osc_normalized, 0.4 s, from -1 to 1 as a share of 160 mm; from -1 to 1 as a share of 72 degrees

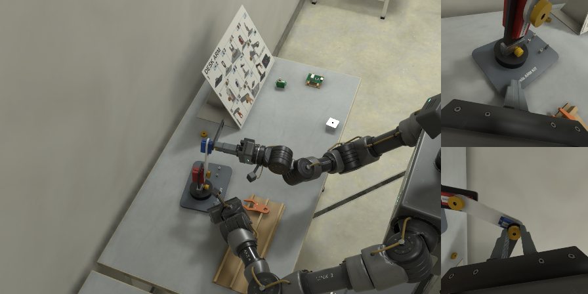R 712 32 236, 98 17 4, -10 36 93, 24. L 684 122 25, 58 -46 -67, -62 -78 0, 0. Base. Camera 178 1030 1657, 29 -55 -78, -90 -43 -3

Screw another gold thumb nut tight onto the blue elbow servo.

[0.005, -0.004, 0.002, 0.663, 0.118, 0.019, 1.00, 0.000, 0.000, 0.000, 0.000, 0.000, 0.000, 0.98, 0.000, 0.000, 0.000]
